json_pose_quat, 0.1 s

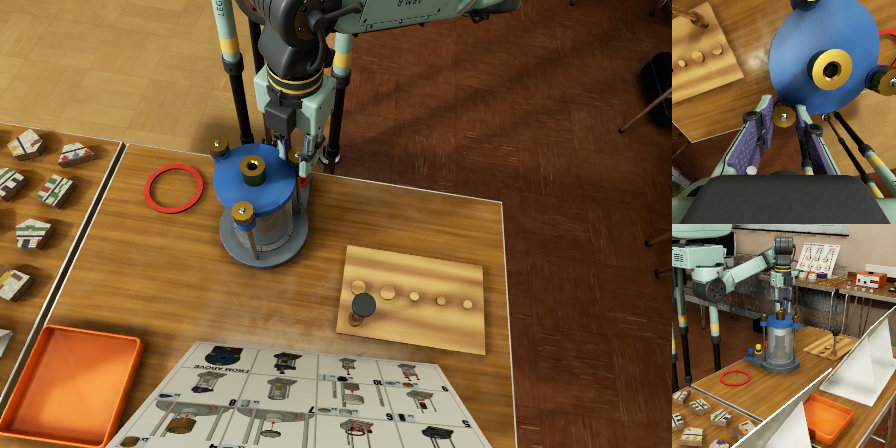R 549 86 982, 0 0 -100, -37 -93 -1, 28. Base. Camera 883 134 1457, -43 4 -90, -8 99 8
{"arm": {"position": [0.549, 0.086, 0.982], "rotation": [0.002, -0.982, 0.191, -0.002], "gripper": 0.028}, "base": [0.000, 0.000, 0.000]}

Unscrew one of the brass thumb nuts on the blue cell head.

{"arm": {"position": [0.547, 0.086, 0.982], "rotation": [0.003, -0.999, 0.035, -0.002], "gripper": 0.018}}
